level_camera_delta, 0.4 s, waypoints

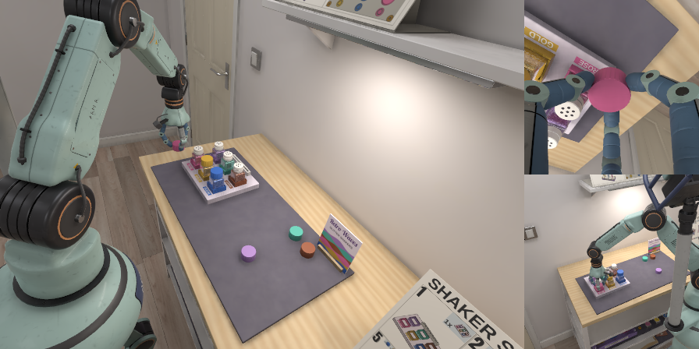R -254 556 889, 0 100 0, -59 0 81, 36, tips 0 -28 146, 21 12 146, -22 13 146. Base. Camera 685, 6 60 80, 99 -10 0

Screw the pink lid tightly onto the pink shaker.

R517494504500425500485t500516494i482489490m519488490 B500500500
